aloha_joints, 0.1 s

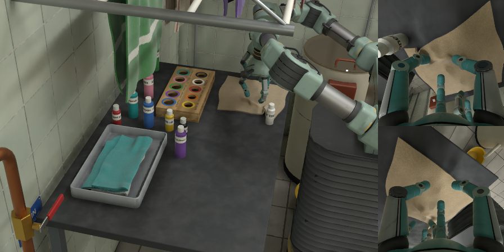R joints 107 38 -86 97 -121 127 15, 493 -196 53, 0 0 -100, -100 -1 0, 50, tips 0 -33 146, 28 16 147, -28 16 147. L joints 118 4 -103 82 -93 102 42, 473 -47 55, 0 1 -100, 100 1 0, 49, tips 0 33 146, 28 -17 146, -28 -16 146. Torso joints 54. Base. Camera 341 1556 1027, 19 -80 -57, -97 -25 3
[2.064, 0.068, -1.792, 1.434, -1.615, 1.785, 0.740, 0.35, 0.000, 0.033, 0.146, 0.028, -0.017, 0.146, -0.028, -0.016, 0.146, 1.862, 0.662, -1.507, 1.699, -2.105, 2.223, 0.270, 0.35, 0.000, -0.033, 0.146, 0.028, 0.016, 0.147, -0.028, 0.016, 0.147, 0.054, 0.000, 0.000, 0.000]

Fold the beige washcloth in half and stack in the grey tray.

[2.066, 0.077, -1.786, 1.460, -1.615, 1.782, 0.811, 0.33, 0.000, 0.031, 0.146, 0.026, -0.015, 0.146, -0.026, -0.015, 0.146, 1.861, 0.662, -1.506, 1.700, -2.105, 2.223, 0.270, 0.35, 0.000, -0.033, 0.146, 0.028, 0.017, 0.146, -0.029, 0.017, 0.146, 0.054, 0.000, 0.000, 0.000]
